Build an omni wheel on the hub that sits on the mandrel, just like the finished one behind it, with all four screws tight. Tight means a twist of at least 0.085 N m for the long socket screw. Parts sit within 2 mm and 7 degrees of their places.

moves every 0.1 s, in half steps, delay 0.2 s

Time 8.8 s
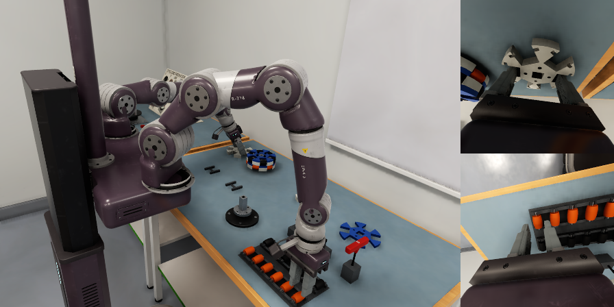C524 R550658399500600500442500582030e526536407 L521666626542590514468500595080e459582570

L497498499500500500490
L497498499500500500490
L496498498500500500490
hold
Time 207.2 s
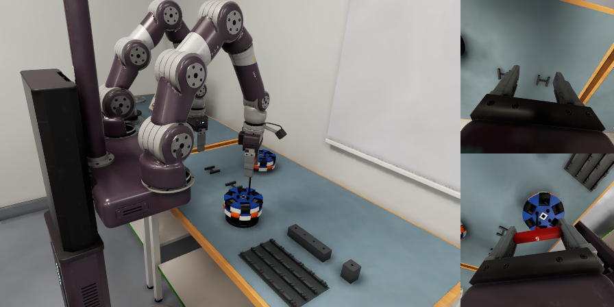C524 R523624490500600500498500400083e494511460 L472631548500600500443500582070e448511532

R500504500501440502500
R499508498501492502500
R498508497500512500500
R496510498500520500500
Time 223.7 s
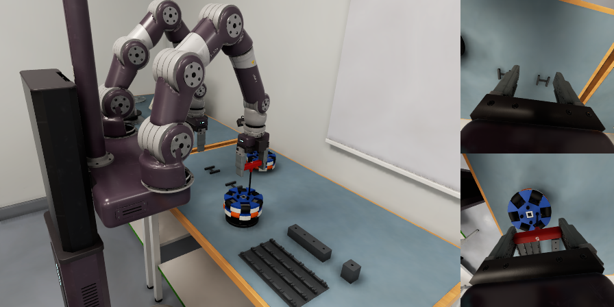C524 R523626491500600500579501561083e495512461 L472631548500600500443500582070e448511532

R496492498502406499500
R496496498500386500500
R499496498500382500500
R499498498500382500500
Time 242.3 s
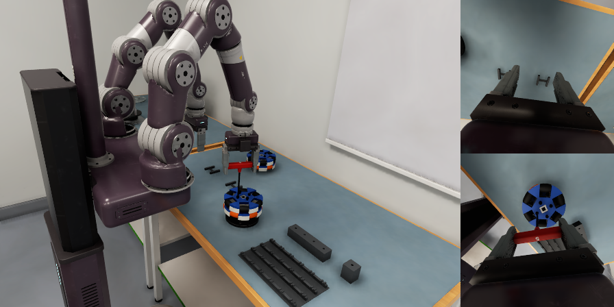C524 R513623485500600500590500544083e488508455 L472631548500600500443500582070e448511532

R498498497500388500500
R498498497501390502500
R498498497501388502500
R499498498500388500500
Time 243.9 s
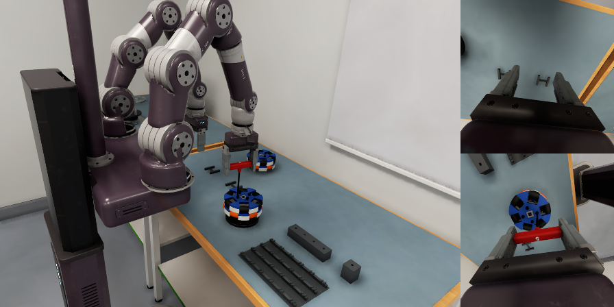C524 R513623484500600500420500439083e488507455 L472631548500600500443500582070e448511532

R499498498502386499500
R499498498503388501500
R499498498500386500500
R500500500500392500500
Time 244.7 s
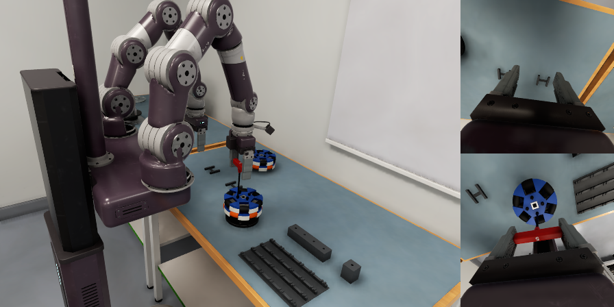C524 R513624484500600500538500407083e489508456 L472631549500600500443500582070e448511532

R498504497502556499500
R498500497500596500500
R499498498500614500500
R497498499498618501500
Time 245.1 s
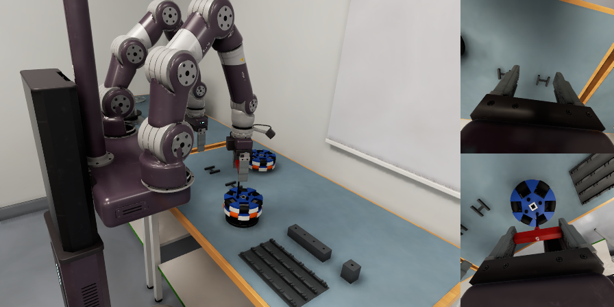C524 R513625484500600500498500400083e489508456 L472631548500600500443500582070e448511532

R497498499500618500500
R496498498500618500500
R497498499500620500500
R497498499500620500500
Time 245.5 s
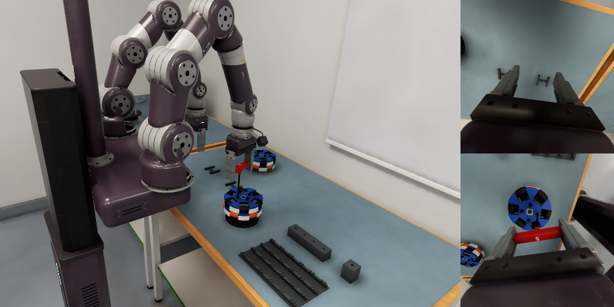C524 R513625484500600500422500438083e489508456 L472631548500600500443500582070e448511532

R497498499500620500500
R497498499500620500500
R497498499500620500500
R497498499500618500500
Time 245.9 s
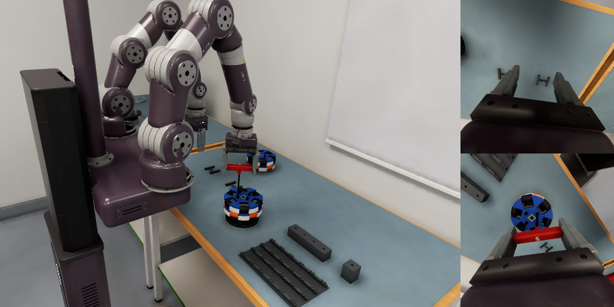C524 R513625484500600500403500522083e489509456 L472631548500600500443500582070e448511532

R497498499500620500500
R497498499500620500500
R500498500500620500500
R500498500502620499500
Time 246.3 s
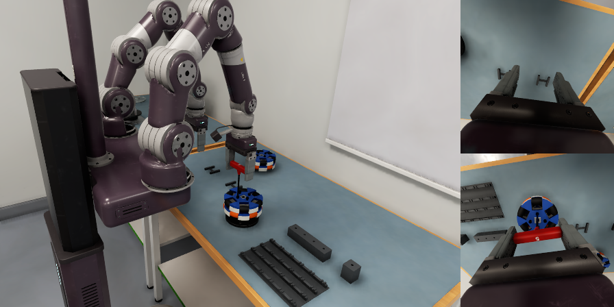C524 R513625484500600500456500590083e489509457 L472631549500600500443500582070e448511532

R499498498502620499500
R500498500502618499500
R500498500500620500500
R500498500500620500500
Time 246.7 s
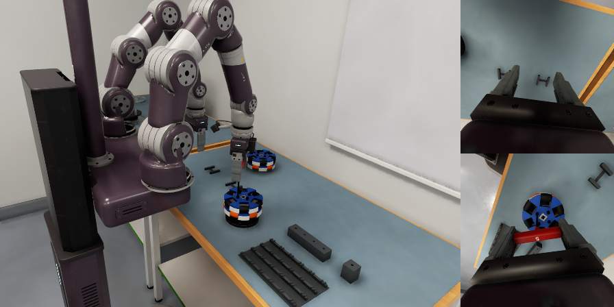C524 R513625485500600500552500585083e489509456 L472631548500600500443500582070e448511532

R499498498501620497500
R499500498501618497500
R500500500499620498500
R500502500500612500500
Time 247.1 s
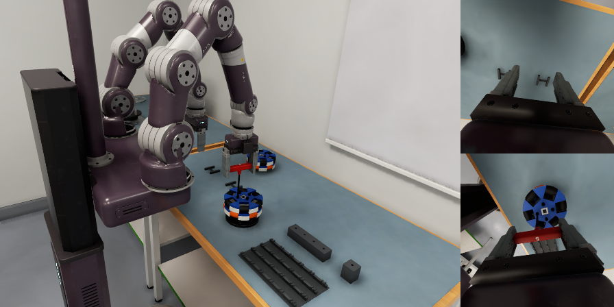C524 R513625485500600500597500524083e489509456 L472631548500600500443500582070e448511532

R499502498502570499500
R499502498502526499500
hold
hold
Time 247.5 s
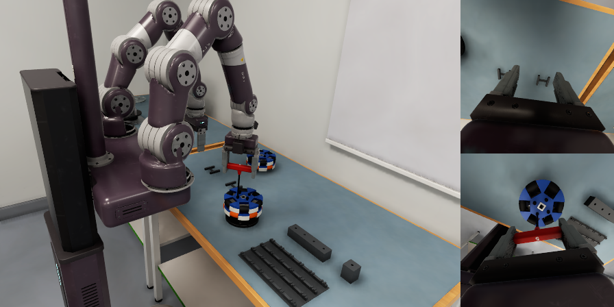C524 R513625485500600500596500470083e489509457 L472631548500600500443500582070e448511532

R499494498
R499486498500492500500
R497484499500454500500
R497492499502410499500
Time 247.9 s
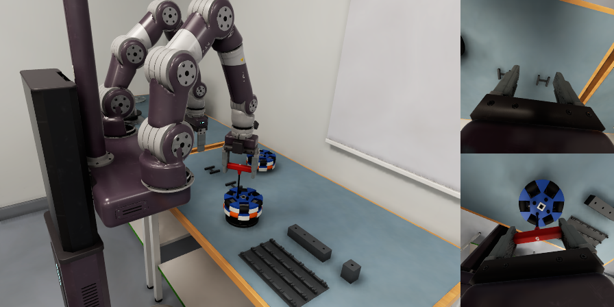C524 R513624485500600500596500472083e489508456 L472631549500600500443500582070e448511532

R497498499500390500500
R499500498500390500500
R499498498500390500500
R496498498500388500500
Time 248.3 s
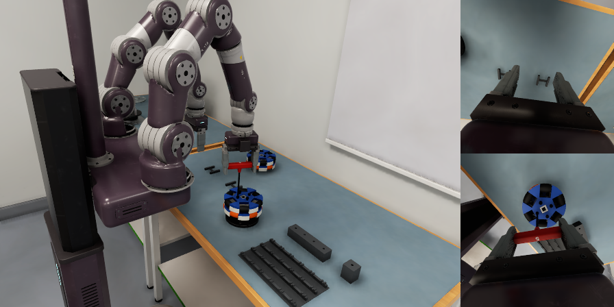C524 R513623485500600500590500544083e488508456 L472631548500600500443500582070e448511532

R496498498500388500500
R496498498501388502500
R499498498501388502500
R499498498500388500500
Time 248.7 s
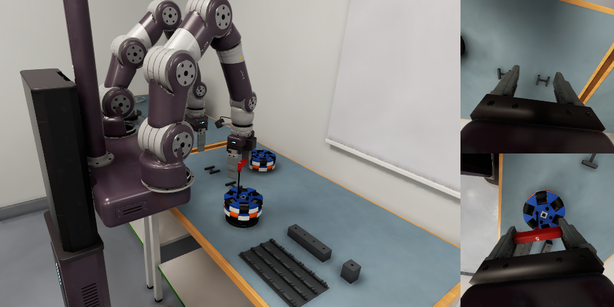C524 R513623485500600500528500596083e488508455 L472631548500600500443500582070e448511532

R499498498500388500500
R498498497500388500500
R498498497500388500500
R498498497500388500500
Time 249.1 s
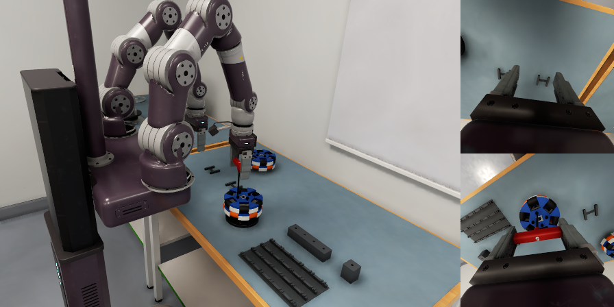C524 R513623484500600500448500585083e488508455 L472631549500600500443500582070e448511532

R499498498500388500500
R501498497500388500500
R499498498500388500500
R499498498500388500500
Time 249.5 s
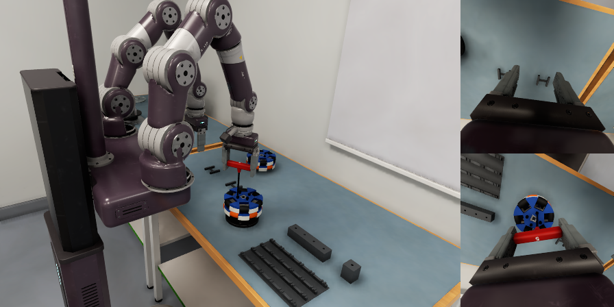C524 R513623484500600500402500519083e488508455 L472631548500600500443500582070e448511532

R500498500502388499500
R500498500502386499500
R499498498500388500500
R499498498500388500500
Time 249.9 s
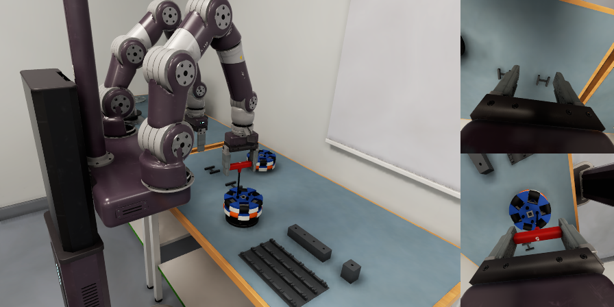C524 R513623484500600500421500439083e488508455 L472631548500600500443500582070e448511532

R499498498500388500500
R500498500500386500500
R500500500501384502500
R499502498501392502500
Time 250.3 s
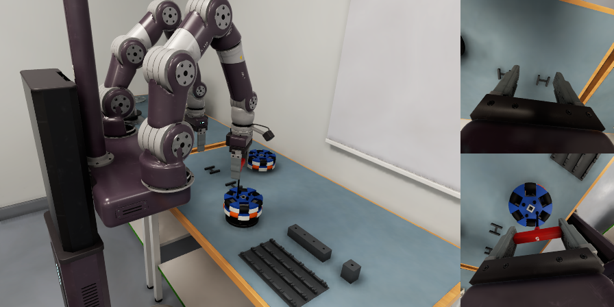C524 R513623484500600500492500400083e488508455 L472631548500600500443500582070e448511532

R499504498502440499500
R499506498502492499500
R499506498500512500500
R499504498500518500500
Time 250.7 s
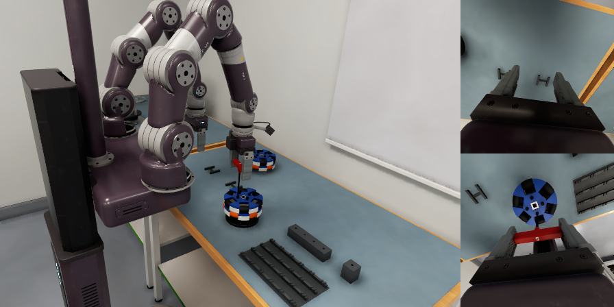C524 R513624484500600500538500407083e489508456 L472631548500600500443500582070e448511532

R499502498500554500500
R499500498500596500500
R497498499499616498500
R496498498499618498500
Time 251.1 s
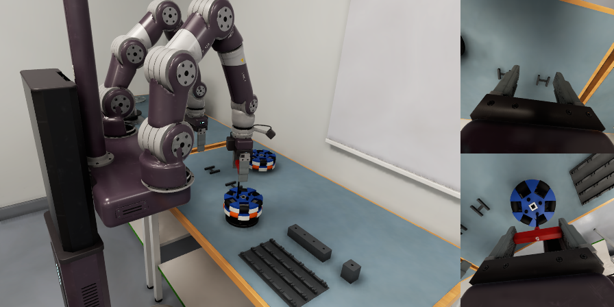C524 R513625484500600500498500400083e489509456 L472631548500600500443500582070e448511532

R496498498500618500500
R499498498501620502500
R497498499501620502500
R497498499500620500500
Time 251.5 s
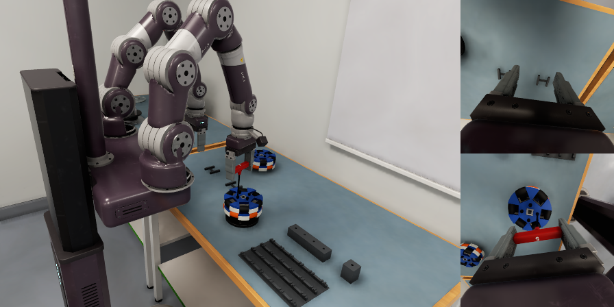C524 R513625484500600500422500438083e489509456 L472631548500600500443500582070e448511532

R497498499500620500500
R497498499500620500500
R497498499500620500500
R497498499500620500500
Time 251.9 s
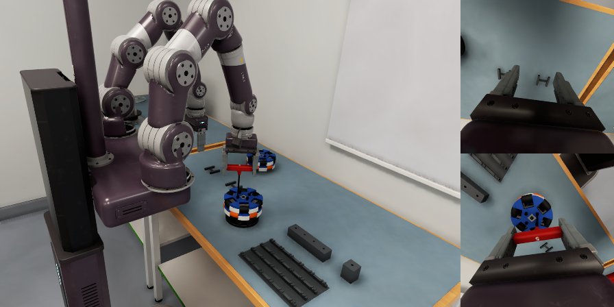C524 R513625484500600500403500522083e489509456 L472631548500600500443500582070e448511532

R498498501500618500500
R498498501500618500500
R498498501502620499500
R497498499502620499500
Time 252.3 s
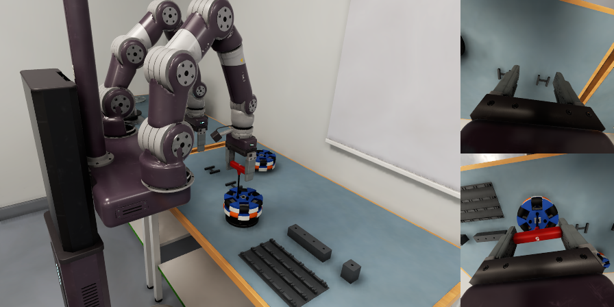C524 R513625484500600499456500590083e489509457 L472631548500600500443500582070e448511532

R500498500502620499500
R500498500500620500500
R500498500500620500500
R499498498502620499500
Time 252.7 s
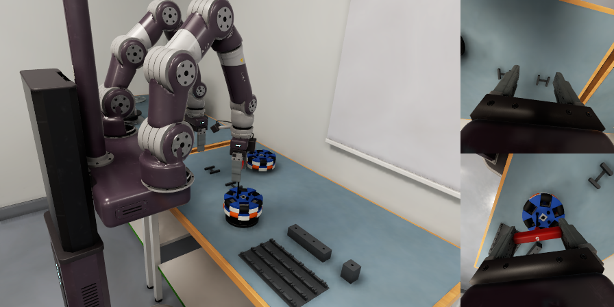C524 R513625485500600500542500591083e489509457 L472631548500600500443500582070e448511532

R499498498501618497500
R500500500499620498500
R500500500500620500500
R499502498502612499500
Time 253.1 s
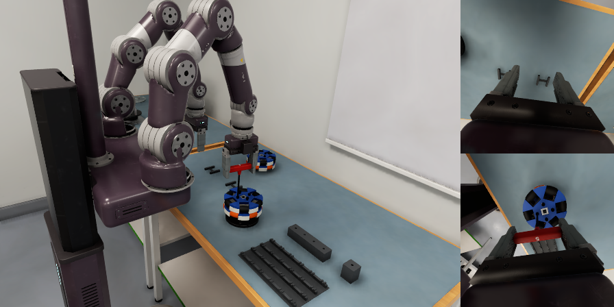C524 R513625485500600500597500524083e489509457 L472631548500600500443500582070e448511532

R499502498502570499500
R499502498500526500500
hold
hold
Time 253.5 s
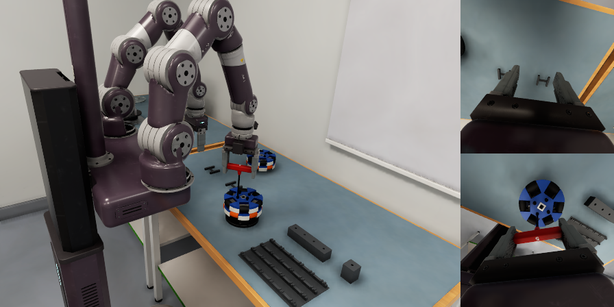C524 R513625485500600500596500470083e489509456 L472631548500600500443500582070e448511532

R499494498
R497486499502490499500
R497486499502452499500
R496492498500412500500
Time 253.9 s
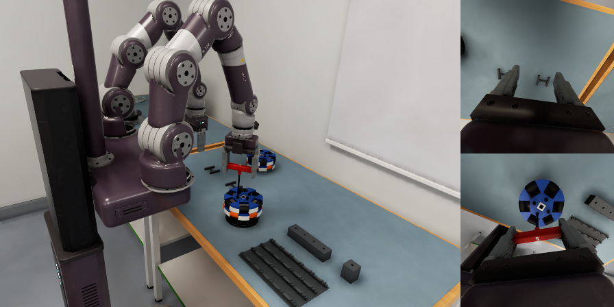C524 R513624485500600500596500472083e489509456 L472631549500600500443500582070e448511532

R496498498500392500500
R499498498500390500500
R499498498500390500500
R497498499500388500500
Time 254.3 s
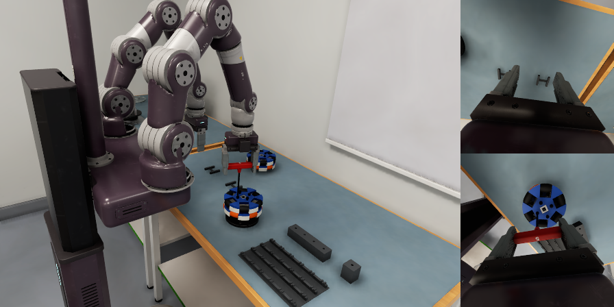C524 R513624485500600500590500543083e488508455 L472631549500600500443500582070e448511532

R496498498500388500500
R498498497500388500500
R499498498500388500500
R499498498500388500500
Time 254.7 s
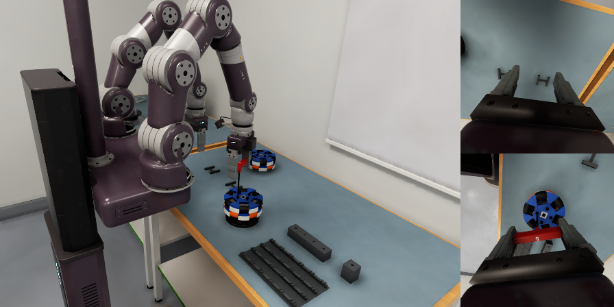C524 R513623484500600500528500596083e488508455 L472631548500600500443500582070e448511532

R499498498500388500500
R498498497500388500500
R498498497500388500500
R499498498500388500500
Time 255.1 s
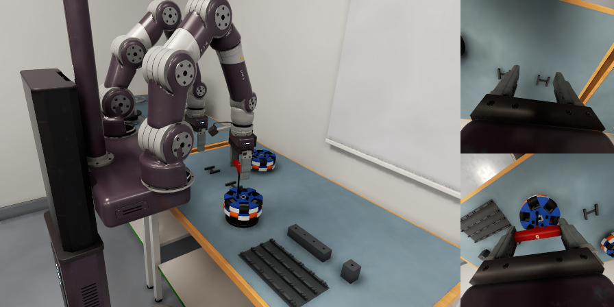C524 R513623484500600500448500585083e488508455 L472631548500600500443500582070e448511532

R499500498498388501500
R499500498498388501500
R499498498500388500500
R499498498500388500500
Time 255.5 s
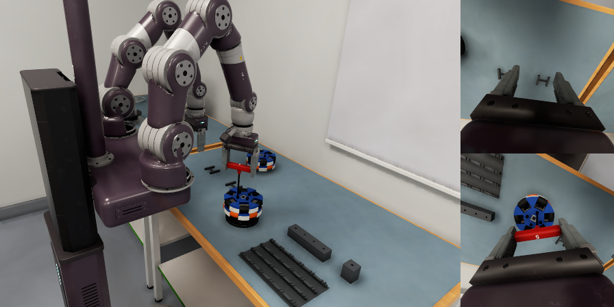C524 R513623484500600500402500519083e488508455 L472631549500600500443500582070e448511532

R499498498500388500500
R499498498500388500500
R499498498500388500500
R499498498500386500500
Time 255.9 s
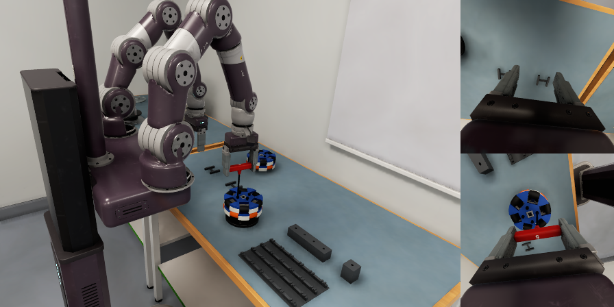C524 R513623484500600500427500431083e488508455 L472631548500600500443500582070e448511532

R499498498500386500500
R499498498500388500500
R499500498500386500500
R500502500500392500500
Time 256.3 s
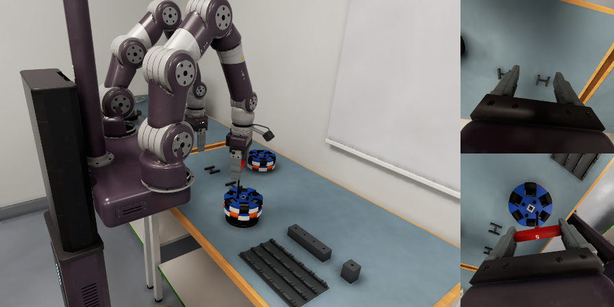C524 R513623484500600500492500400083e488508455 L472631548500600500443500582070e448511532

R499504498502438499500
R499508498502490499500
R499508498500512500500
R500508500500522500500
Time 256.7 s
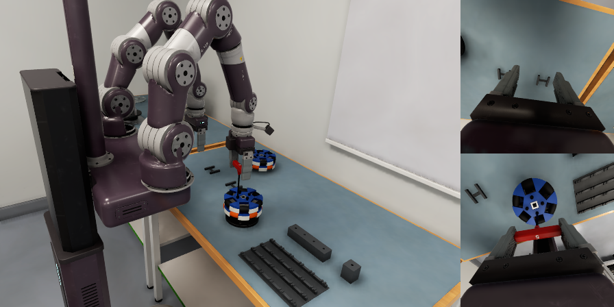C524 R513624484500600500538500408083e488508456 L472631548500600500443500582070e448511532

R499510498500558500500
R501510497502598499500
R499510498502616499500e509500508 Le499500498
R499510498500620500500
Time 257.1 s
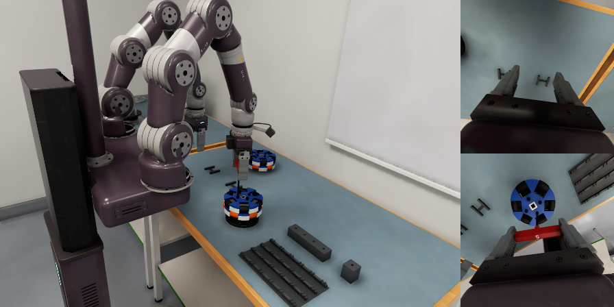C524 R513624484500600500498500400083e488509456 L472631548500600500443500582070e448511532

R499510498500622500500
R499510498500622500500
R499510498500622500500
R499510498500622500500
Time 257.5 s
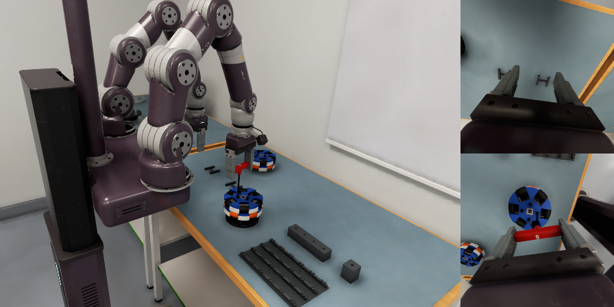C524 R513624484501600500421500438083e489508456 L472631548500600500443500582070e448511532

R499510498500622500500
R499510498502622499500
R497510499502624499500
R499510498500622500500
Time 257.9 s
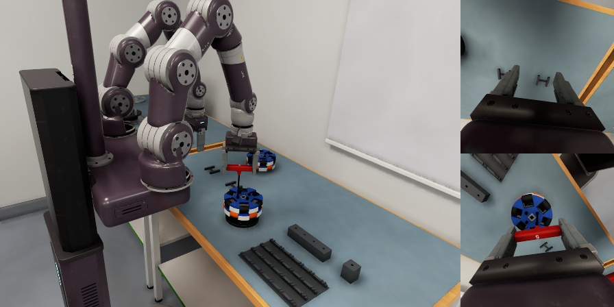C524 R513624484500600500403501522083e489508456 L472631548500600500443500582070e448511532

R499510498500620500500
R497510499500622500500
R497510499500624500500
R499510498503622501500
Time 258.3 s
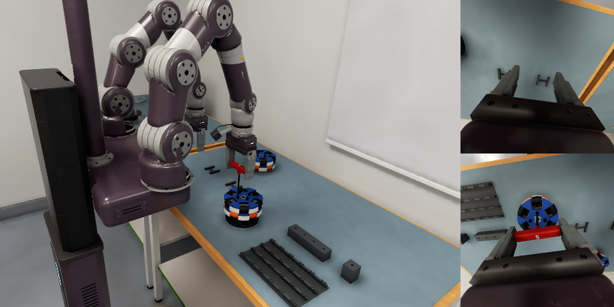C524 R513624485501600499456501590083e489508457 L472631548500600500443500582070e448511532

R499510498503622501500
R497510499500622500500
R498510501500622500500
R499508498502622499500
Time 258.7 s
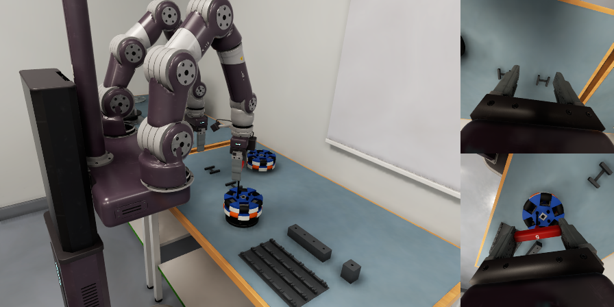C524 R513624485501600499543500590083e489508457 L472631548500600500443500582070e448511532

R499508498502622499500
R499510498502622499500
R500510500500622500500
R500512500500616500500
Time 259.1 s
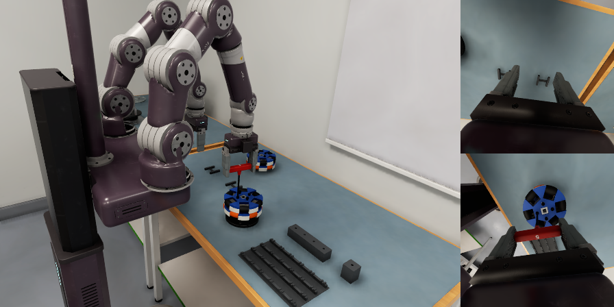C524 R513624485501600500597500524083e489508456 L472631548500600500443500582070e448511532

R499512498500574500500
R499512498502528499500
hold
hold
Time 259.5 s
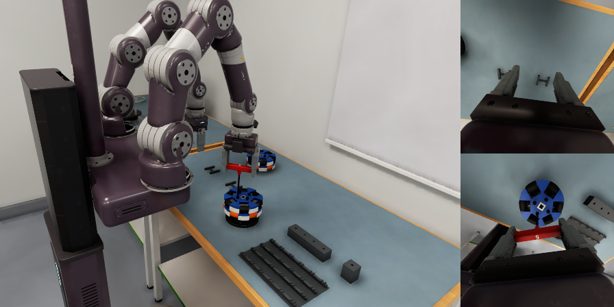C524 R513624485501600500595499470083e489508457 L472631548500600500443500582070e448511532

R498504497
R498496497498494501500
R498494497498456501500
R498494497500414500500
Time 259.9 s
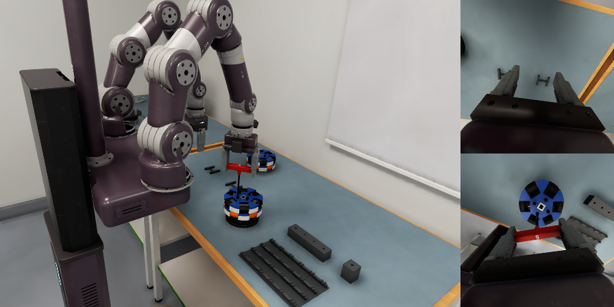C524 R513624485501600500596500472083e489508456 L472631549500600500443500582070e448511532

R496496498500396500500
R497496499500392500500
R499496498500390500500
R499496498500390500500
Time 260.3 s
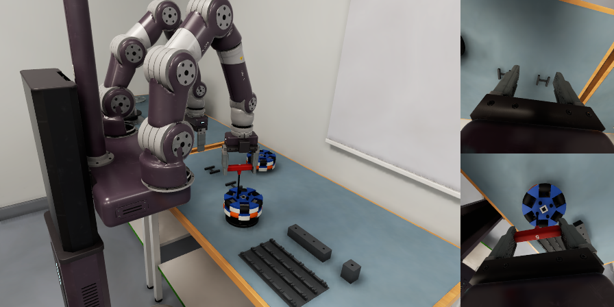C524 R513624485501600500591499541083e488508456 L472631548500600500443500582070e448511532

R499496498500390500500
R499496498500390500500
R499498498500392500500
R499498498500390500500
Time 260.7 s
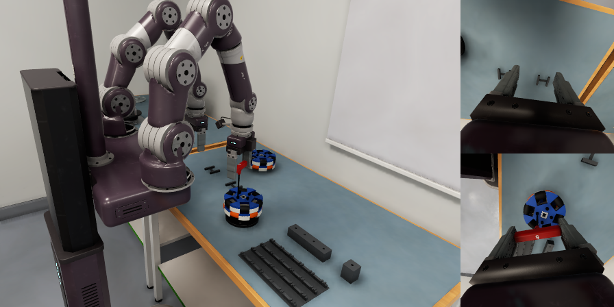C524 R513624484500600500532500595083e488508456 L472631548500600500443500582070e448511532

R499498498500390500500
R499498498502390499500
R499498498502390499500
R500498500502390499500
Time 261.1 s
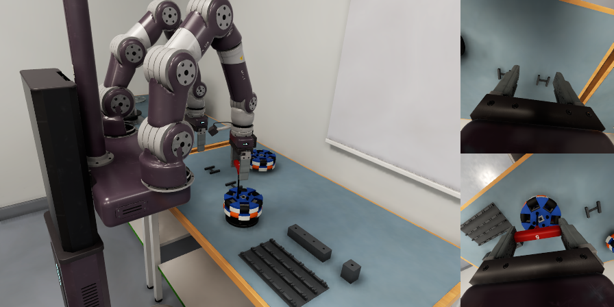C524 R513624484500600500453500588083e488508456 L472631548500600500443500582070e448511532

R500498500500392500500
R500498500500392500500
R499498498502390499500
R499498498503390501500
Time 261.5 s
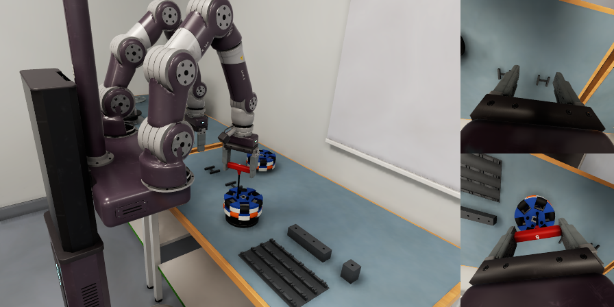C524 R513624484500600499404500526083e488508456 L472631548500600500443500582070e448511532

R499496498503390501500
R498498501500390500500
R498498501500388500500
R497500499502392499500
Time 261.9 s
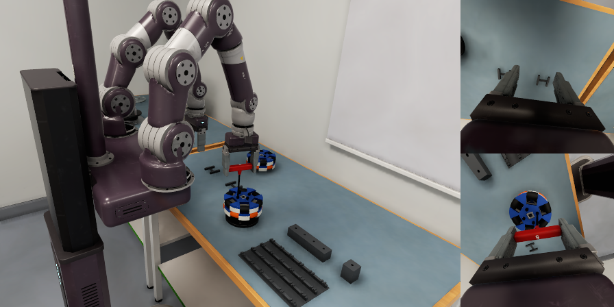C524 R513624484500600499415500447083e488508456 L472631548500600500443500582070e448511532

R499504498503440501500
R499508498500492500500
R499508498500512500500
R497508499500520500500
